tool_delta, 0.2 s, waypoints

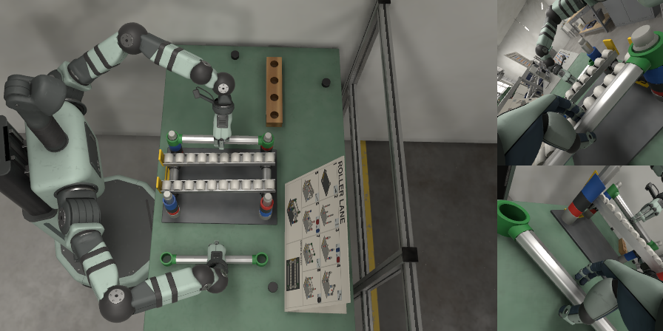R -81 1633 335, -1 100 0, 0 0 100, 48, tips 13 9 104, 20 69 106, 5 69 105, -8 34 56. L -65 1495 688, 1 100 -1, 2 1 100, 21, tips 12 -22 105, 19 -56 105, 5 -56 105, -8 -36 47. Base. Camera 1656, 2 93 37, 100 -2 0

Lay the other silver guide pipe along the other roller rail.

R500500502t500500500m500500500r500500501 L500500500500500500486t503477492i499513496m500512495r500500500 B500500500
